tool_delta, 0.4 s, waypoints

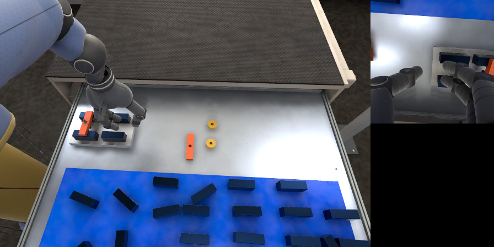R -198 559 334, 2 100 0, -100 2 6, 36, tips 0 -30 177, 15 29 178, -15 28 178. Base. Camera 670, -2 86 50, 100 3 0

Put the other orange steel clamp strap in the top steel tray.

R477652500498500500499t500500500i500500500m500500500 B500500500
